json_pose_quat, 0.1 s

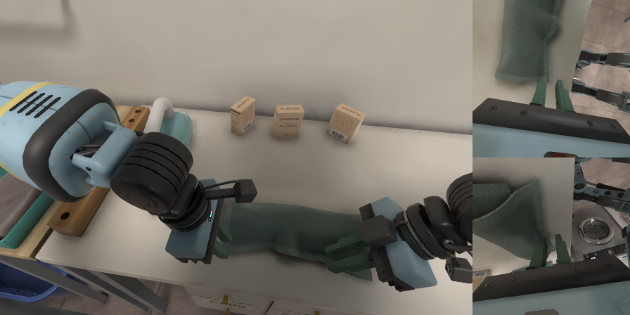R 352 -134 877, -7 57 -82, -100 0 9, 18. L 347 57 875, 1 -34 -94, -100 0 -1, 18. Base. Head 9 49. Camera 202 12 1278, 65 10 -75, 15 -99 0
{"right": {"position": [0.352, -0.134, 0.877], "rotation": [0.179, -0.663, 0.686, 0.240], "gripper": 0.018}, "left": {"position": [0.347, 0.057, 0.875], "rotation": [0.119, 0.696, -0.697, 0.125], "gripper": 0.018}, "base": [0.000, 0.000, 0.000], "head": [0.152, 0.849]}

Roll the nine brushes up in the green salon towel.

{"right": {"position": [0.352, -0.135, 0.884], "rotation": [0.179, -0.663, 0.685, 0.241]}, "left": {"position": [0.348, 0.057, 0.882], "rotation": [0.122, 0.697, -0.696, 0.123]}, "head": [0.154, 0.849]}
